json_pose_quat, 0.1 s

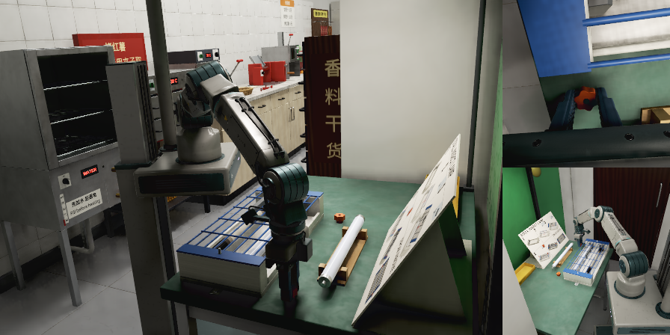R 347 -608 6, -1 0 -100, 40 92 -1, 28. Base. Camera 360 -1363 485, -9 96 -28, 99 8 -7
{"arm": {"position": [0.347, -0.608, 0.006], "rotation": [0.002, -0.202, -0.979, 0.003], "gripper": 0.028}, "base": [0.000, 0.000, 0.000]}

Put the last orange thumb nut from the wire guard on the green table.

{"arm": {"position": [0.346, -0.609, 0.005], "gripper": 0.044}}
